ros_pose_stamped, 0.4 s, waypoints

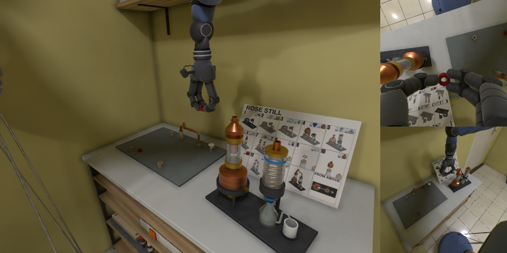R 655 -318 308, 1 1 -100, 34 94 1, 13, tips 0 -20 158, 15 15 160, -15 16 160. Base. Camera 102 -747 535, 68 62 -38, 65 -75 -5
pose: {position: {x: 0.6547, y: -0.3180, z: 0.3079}, orientation: {x: 0.173, y: 0.985, z: 0.007, w: 0.003}}
gripper: {position: 0.0132}
thumb: {thumb_x: 0.0000, thumb_y: -0.0205, thumb_z: 0.1579}
index: {index_x: 0.0152, index_y: 0.0149, index_z: 0.1599}
middle: {middle_x: -0.0152, middle_y: 0.0156, middle_z: 0.1596}
base: {forward: 0.0000, left: 0.0000, turn_left: 0.000}

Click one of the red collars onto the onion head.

pose: {position: {x: 0.6282, y: -0.4237, z: 0.3492}, orientation: {x: 0.174, y: 0.985, z: 0.004, w: 0.000}}
gripper: {position: 0.0000}
thumb: {thumb_x: 0.0000, thumb_y: -0.0181, thumb_z: 0.1570}
index: {index_x: 0.0152, index_y: 0.0131, index_z: 0.1593}
middle: {middle_x: -0.0152, middle_y: 0.0136, middle_z: 0.1587}
